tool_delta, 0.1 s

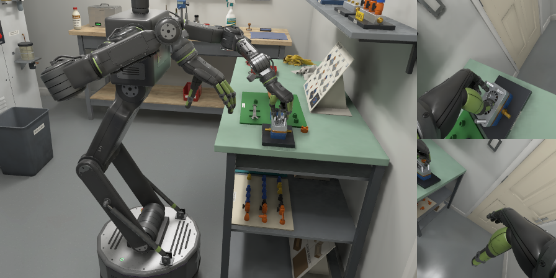R 10 352 919, 1 100 -1, 99 -1 -13, 96, tips 15 -12 123, 21 106 124, 4 106 125, -13 107 122, -28 104 102. L 291 537 1286, 4 100 -2, -81 5 58, 12, tips 15 -28 125, 15 -66 126, 6 -43 74, -10 -40 68, -22 -39 59. Base. Camera 1489, 1 44 90, 100 -2 0

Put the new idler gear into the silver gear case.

R500500500500500500500 L499498474500500500499t500499500i500500500m500500500r500500499l500500500 B500500500
